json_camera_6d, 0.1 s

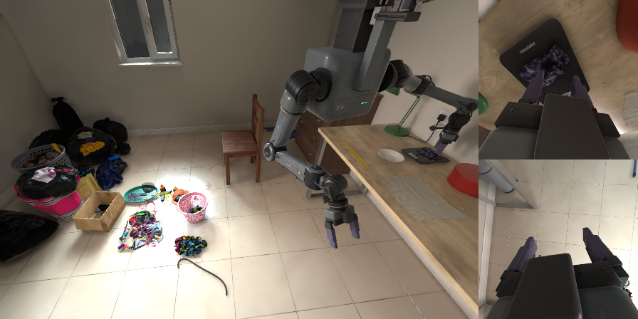R 391 296 760, 21 97 7, -93 22 -29, 94. L 1245 -64 1283, 0 80 60, -56 50 -66, 55. Base. Camera 1607, 0 -80 -60
{"right": {"position": [0.391, 0.296, 0.760], "rotation": [0.295, 0.004, -0.956, -0.932, 0.222, -0.287], "gripper": 0.094}, "left": {"position": [1.245, -0.064, 1.283], "rotation": [0.831, 0.330, -0.448, -0.557, 0.499, -0.664], "gripper": 0.055}, "base": [0.000, 0.000, 0.000]}

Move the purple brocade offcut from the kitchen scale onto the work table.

{"right": {"position": [0.391, 0.296, 0.760], "rotation": [0.295, 0.004, -0.956, -0.932, 0.222, -0.286], "gripper": 0.094}, "left": {"position": [1.240, -0.068, 1.287], "rotation": [0.910, 0.246, -0.334, -0.415, 0.545, -0.728], "gripper": 0.055}, "base": [0.000, 0.000, 0.000]}
